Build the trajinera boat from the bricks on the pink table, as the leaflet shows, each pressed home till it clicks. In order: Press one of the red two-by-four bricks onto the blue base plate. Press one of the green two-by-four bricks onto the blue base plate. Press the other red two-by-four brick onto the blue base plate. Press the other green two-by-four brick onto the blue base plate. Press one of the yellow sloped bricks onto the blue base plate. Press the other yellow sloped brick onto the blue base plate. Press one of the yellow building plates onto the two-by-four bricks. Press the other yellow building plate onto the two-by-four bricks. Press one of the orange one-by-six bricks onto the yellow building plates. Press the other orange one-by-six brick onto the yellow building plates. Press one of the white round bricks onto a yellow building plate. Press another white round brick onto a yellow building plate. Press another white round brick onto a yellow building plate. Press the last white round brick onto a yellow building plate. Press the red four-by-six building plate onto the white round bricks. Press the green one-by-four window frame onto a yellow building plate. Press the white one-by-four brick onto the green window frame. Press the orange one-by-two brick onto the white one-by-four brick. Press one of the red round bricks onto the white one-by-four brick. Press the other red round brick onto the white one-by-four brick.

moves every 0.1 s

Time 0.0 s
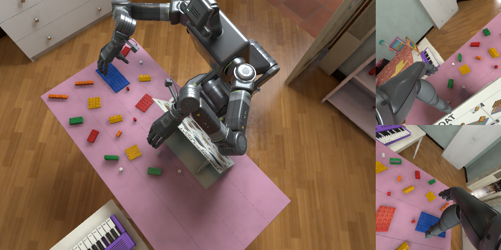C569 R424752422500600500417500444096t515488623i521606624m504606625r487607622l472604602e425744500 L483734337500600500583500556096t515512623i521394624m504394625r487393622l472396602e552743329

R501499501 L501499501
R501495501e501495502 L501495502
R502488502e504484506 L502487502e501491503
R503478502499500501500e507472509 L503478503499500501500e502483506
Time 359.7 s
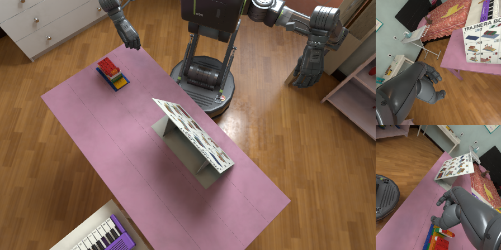C569 R442755457500600500566500425019t515523624i515570626m507544574r490540566l479539559e406717548 L608705382500600500507500600026t515474624i521433626m504433625r488432622l472430609e657712437

hold
hold
hold
hold
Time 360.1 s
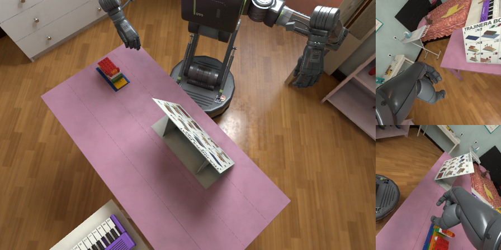C569 R442755457500600500566500425019t515523624i515570626m507544574r490540566l479539559e406717548 L608706382500600500507500600026t515474624i521433626m504433625r488432622l472430609e657712437

hold
hold
hold
hold
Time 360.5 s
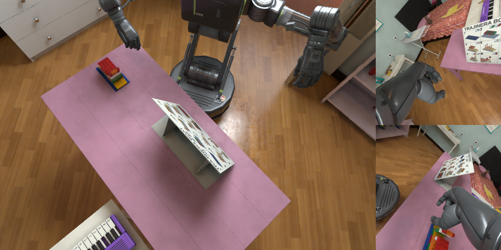C569 R442755457500600500566500425019t515523624i515570626m507544574r490540566l479539559e406717548 L608706382500600500507500600026t515474624i521433626m504433625r488432622l472430609e657712437

done
